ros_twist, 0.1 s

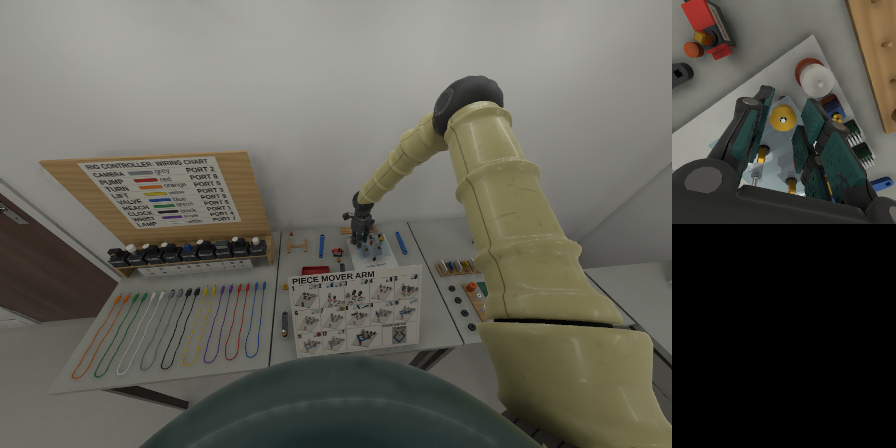R 798 -176 70, 0 0 -100, 71 -71 0, 31. Base. Head -5 45. Camera 131 -8 854, 70 -6 -71, -9 -100 0

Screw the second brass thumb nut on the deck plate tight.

twist: {linear: {x: 0.000, y: 0.000, z: 0.000}, angular: {x: 0.00, y: 0.00, z: 0.00}}
gripper: {position: 0.031}
cmd_vel: {linear: {x: 0.000, y: 0.000}, angular: {z: 0.00}}
head: {pan: 0.00, tilt: 0.00}
